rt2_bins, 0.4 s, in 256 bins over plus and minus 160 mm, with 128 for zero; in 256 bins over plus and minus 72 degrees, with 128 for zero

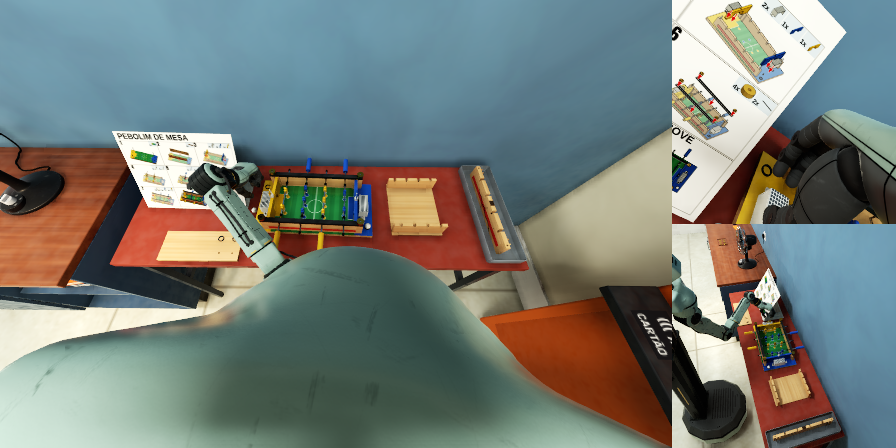R 548 414 114, 7 -9 -99, 100 2 6, 32, tips 19 31 148, 30 83 150, 8 82 150, -14 48 79. Base. Head 10 62. Camera 93 11 807, 46 8 -88, 17 -99 0

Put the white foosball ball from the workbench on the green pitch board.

0 102 136 101 124 126 144 198 128 134 127 128 125 128 128 125 127 128 128 127 128 128 128 128 128
